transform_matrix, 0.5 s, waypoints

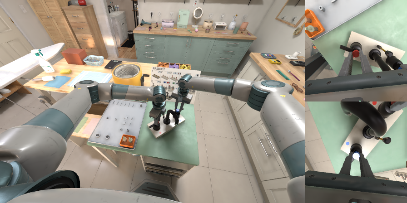R 663 -86 123, 0 0 -100, 36 93 0, 24. L 533 52 123, 0 0 -100, 95 -33 0, 24. Base. Head 10 48. Camera 133 14 777, 66 12 -75, 17 -98 0
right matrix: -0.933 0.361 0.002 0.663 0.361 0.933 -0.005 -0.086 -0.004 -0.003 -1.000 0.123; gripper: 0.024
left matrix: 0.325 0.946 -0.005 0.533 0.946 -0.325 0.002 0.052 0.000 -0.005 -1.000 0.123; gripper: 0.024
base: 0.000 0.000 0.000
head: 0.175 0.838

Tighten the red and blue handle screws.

right matrix: 0.087 0.996 -0.004 0.662 0.996 -0.087 -0.004 -0.085 -0.005 -0.004 -1.000 0.119; gripper: 0.000
left matrix: 1.000 0.031 0.003 0.533 0.031 -1.000 -0.003 0.052 0.002 0.003 -1.000 0.120; gripper: 0.000
